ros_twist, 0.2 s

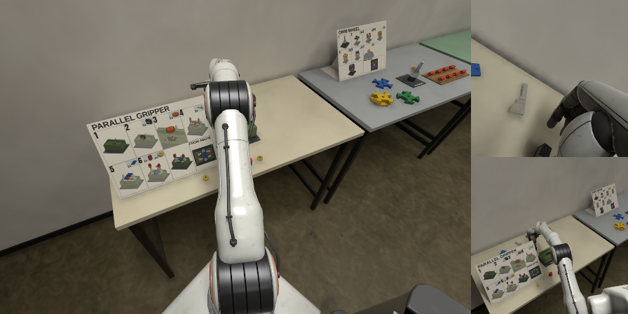R 704 -519 88, 1 0 -100, 87 -50 1, 34, tips 22 28 177, 21 105 178, 9 62 105, -14 57 94, -30 55 85. Base. Camera -5 95 756, 45 -50 -74, -74 -67 0

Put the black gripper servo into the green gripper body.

twist: {linear: {x: -0.053, y: -0.075, z: -0.021}, angular: {x: 0.00, y: 0.01, z: -0.26}}
gripper: {position: 0.034}
thumb: {thumb_x: 0.000, thumb_y: 0.000, thumb_z: 0.000}
index: {index_x: 0.000, index_y: 0.000, index_z: 0.000}
middle: {middle_x: 0.000, middle_y: 0.000, middle_z: 0.000}
ring: {ring_x: 0.000, ring_y: 0.000, ring_z: 0.000}
little: {little_x: 0.000, little_y: 0.000, little_z: 0.000}
cmd_vel: {linear: {x: 0.000, y: 0.000}, angular: {z: 0.00}}
